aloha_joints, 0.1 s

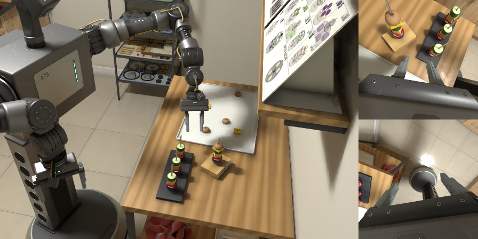R joints 131 47 -119 133 -73 21 -153, 402 -309 224, 0 0 -100, -57 -82 0, 110. L joints 107 50 -122 108 -36 5 -89, 567 248 125, 29 -46 -84, -85 -53 0, 46. Torso joints 779. Base. Camera 1005 -741 1053, -35 69 -63, 88 48 3
[1.865, 0.876, -2.125, 1.887, -0.627, 0.085, -1.560, 0.41, 2.282, 0.821, -2.075, 2.315, -1.283, 0.371, -2.676, 1.00, 0.779, 0.000, 0.000, 0.000]

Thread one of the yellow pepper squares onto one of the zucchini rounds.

[1.860, 0.907, -2.157, 1.842, -0.611, -0.024, -1.396, 0.41, 2.283, 0.822, -2.075, 2.316, -1.283, 0.372, -2.675, 1.00, 0.779, 0.000, 0.000, 0.000]
